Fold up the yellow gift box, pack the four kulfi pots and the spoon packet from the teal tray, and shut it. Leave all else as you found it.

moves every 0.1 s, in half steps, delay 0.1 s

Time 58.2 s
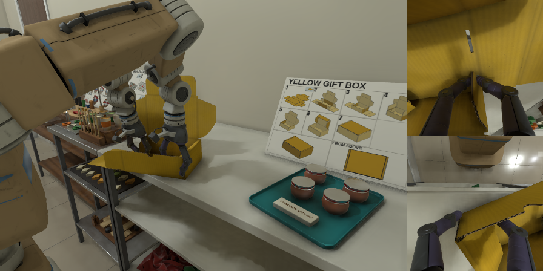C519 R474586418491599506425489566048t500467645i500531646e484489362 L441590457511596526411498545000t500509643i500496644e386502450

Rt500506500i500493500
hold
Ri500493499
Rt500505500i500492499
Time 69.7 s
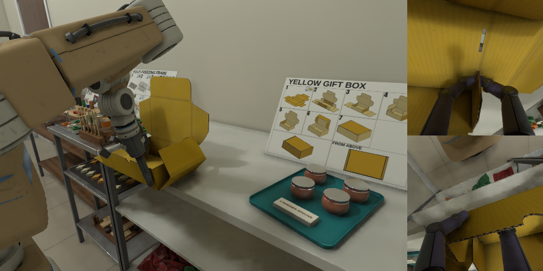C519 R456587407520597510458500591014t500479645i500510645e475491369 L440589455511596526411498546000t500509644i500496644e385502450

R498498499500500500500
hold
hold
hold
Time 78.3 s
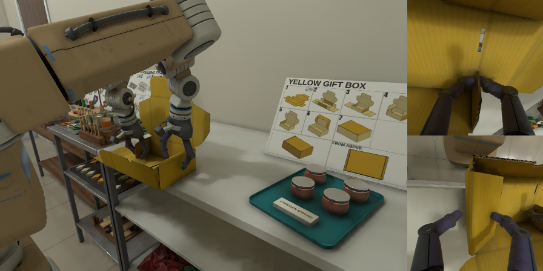C519 R475579417485598512423481561055t500467646i500538645e490490357 L440590455511596526411498546000t500508643i500496644e386502450

R506534490491500489500
R506544490
R505550491
R506544490492502493500
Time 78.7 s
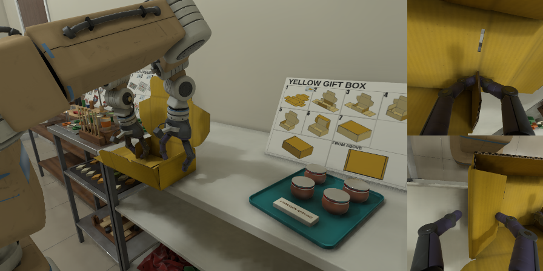C519 R476581418489599509422486561065t500467646i500548643e488491359 L440590455511596526411498546000t500508643i500496644e386502450

R505534488
hold
hold
hold
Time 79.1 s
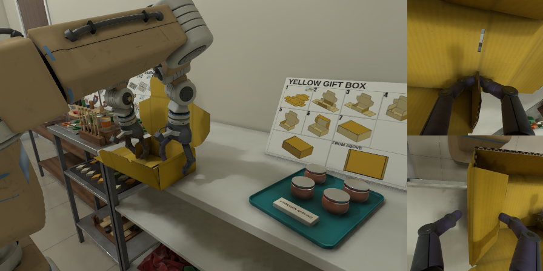C519 R475583418488599510423484561068t500467646i500551642e489493359 L440590455511596526411498546000t500508643i500496644e386502450

hold
hold
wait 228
R504524490492500493500 L498522499
R502518489494500498500
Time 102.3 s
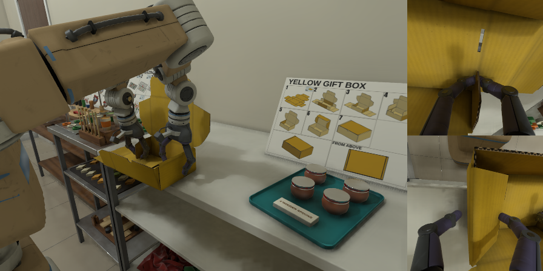C519 R476583418488599510423484561068t500467646i500551642e489493359 L440590455511596526411498546000t500508643i500496644e386502450

R499510489497500500500 L498524499
R498504490499500502500
R495498490500498503500
R495492490502498504500
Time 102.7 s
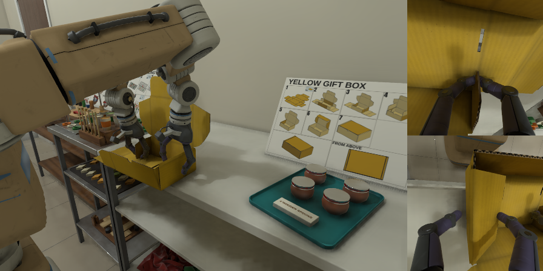C519 R475582418484598513424479561065t500467646i500548645e491493357 L440590455511596526411498546000t500508643i500495644e386502450

R497488492505498507500
R497486495506498508500
R498484496506498508500e514490478
R497482497508500509500t500503499i500488499e515492476
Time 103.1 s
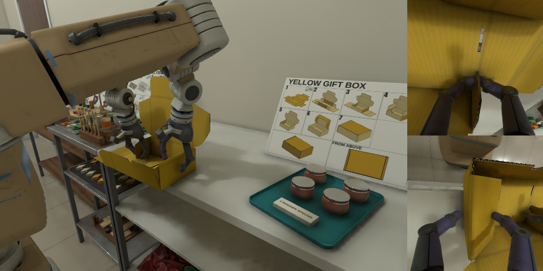C519 R474580417478596516424473560054t500467646i500538646e494493353 L440590455511596526411498546000t500508643i500495644e386502450

R497488495509500511500t500504499i500490499
R497492495511500512500t500505499i500491499
R495498493508498512500t500504500i500492499
R495498493508500512500t500504500
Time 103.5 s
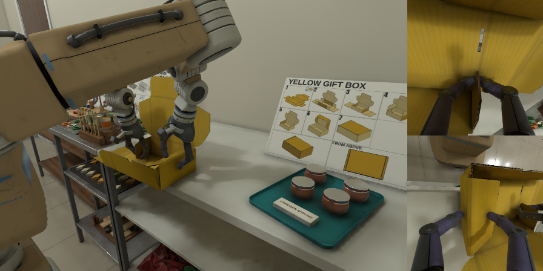C519 R474577416471593523427463558042t500471645i500529646e498492348 L440590455511596526411498546000t500508643i500496644e385503450

R494496495511500512500t500504500i500493499
R497496495511500512500t500505500
R495496496509500511500i500495500
R494498498508500509500t500506499
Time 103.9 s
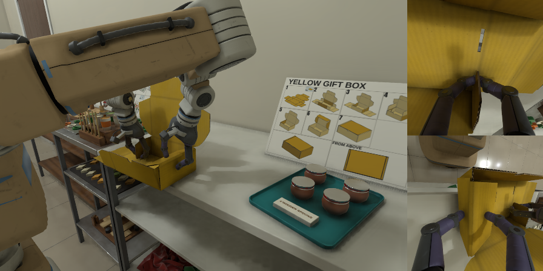C519 R473577415463589529430453555036t500472646i500525645e503495342 L440590455511596526411497546000t500508643i500496644e385503450

R494498498i500496500
Rt500506499i500495499
Ri500496499
Rt500504500i500498500
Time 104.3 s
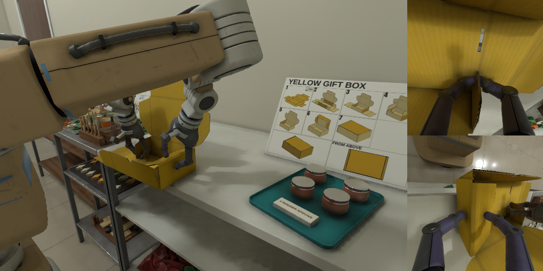C519 R473576415461586531432450553033t500474646i500524646e505497339 L440590455511596526411497546000t500508643i500496644e385503450

Rt500503499i500499500
Rt500502500i500501501
R496498499502506504500
R496498499502512507500t500501500
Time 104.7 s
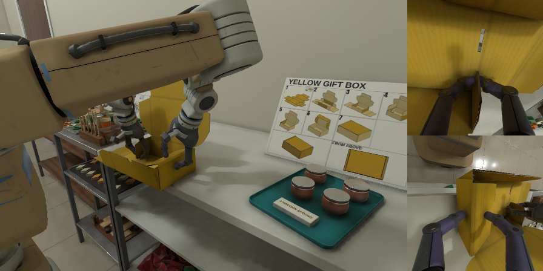C519 R473576415461586532432450553035t500473646i500525646e505497339 L440590455511596526411498546000t500508643i500496644e385503450

R495498496504518511500
R497498495505520512500
R497498495505524512500i500501500
R497496495505524512500
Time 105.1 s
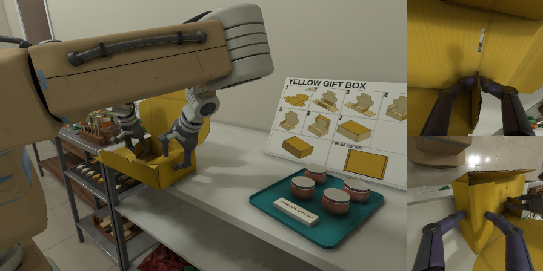C519 R473576414459582539444443560036t500473646i500526647e508500334 L440590455511596526411498546000t500508643i500496644e385503450

R497496492505524512500t500501500
R498498493507524514500
R497498495507524514500
R495498493507524514500
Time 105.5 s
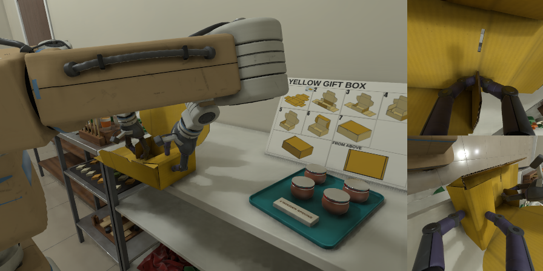C519 R473576413459577550461436566037t500473646i500526647e511504326 L440590455511596526411498546000t500508643i500496644e385503450

R495496493505522512500
R497496495505524512500t500498500i500502500
R497496495502524513500t500497500
R497496495499524513500t500496500i500503500e503504481
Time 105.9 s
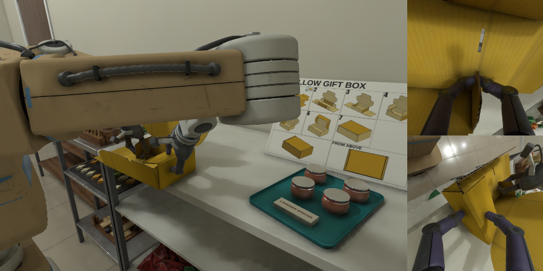C519 R473575412462571559479431569039t500471646i500527647e513509319 L440590455511596526411498546000t500508643i500496644e385503450

R497498495497524513500
R497498495495524512500t500498500i500502500
R497498495495524512500
R497496495495524512500t500498500i500502500
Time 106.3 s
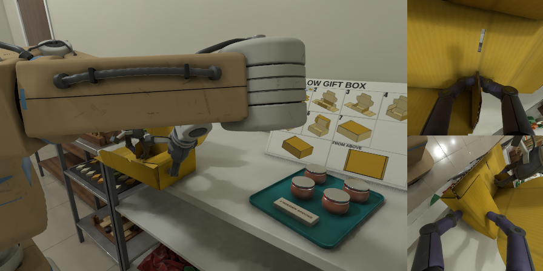C519 R473575411467570564497432573045t500468646i500530647e513510316 L440590455511596526411498546000t500508643i500495644e385503450

R497496495494524513500
R497496495495524512500i500502500
R497498495495524512500
R497498495494522510500
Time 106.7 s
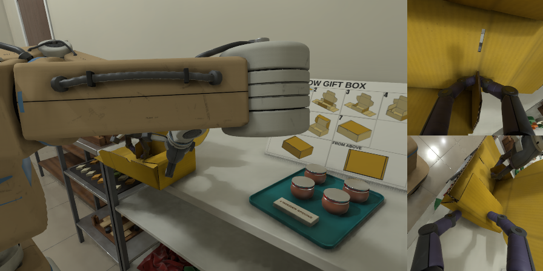C519 R473574410472569566516435574049t500466646i500532647e513510314 L440590455511596526411498546000t500508643i500496644e385503450

R497500497492516509500t500500499
R497502500493510508500i500499500
R496506502493504505500t500502500
R496506502495502503500t500501500i500498499
